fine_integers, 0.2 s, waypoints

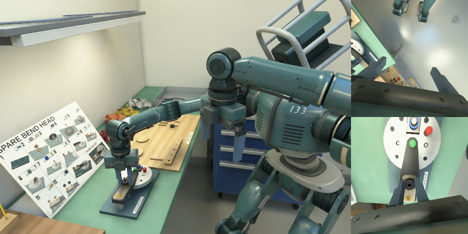R 586 -254 86, 1 0 -100, -87 49 -1, 25. L 414 46 328, 0 0 -100, 0 100 0, 110. Base. Camera 779 442 662, -46 -78 -43, -85 53 -4
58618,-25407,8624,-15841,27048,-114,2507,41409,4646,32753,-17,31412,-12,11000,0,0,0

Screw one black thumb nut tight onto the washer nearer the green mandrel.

58598,-25322,8527,-11791,29031,3,31,41417,4654,32750,-17,31412,-13,11000,-3,-2,0
